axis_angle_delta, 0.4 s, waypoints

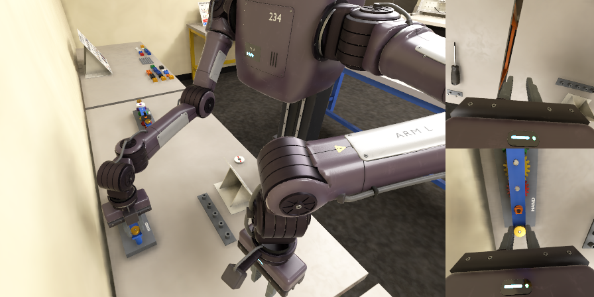R 565 -20 84, -1 0 -100, -100 9 1, 23. L 430 344 211, 0 0 -100, 0 -100 0, 28. Base. Camera 630 475 699, -49 -63 -60, -79 61 0

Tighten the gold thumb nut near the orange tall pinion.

right position: 0.0 -0.1 0.1; rotation: -0.01 0.00 -1.00 12.3; gripper: 0.0
left position: 0.0 0.0 0.0; rotation: 0.96 -0.26 0.12 0.1
base: 0.0 0.0 0.0
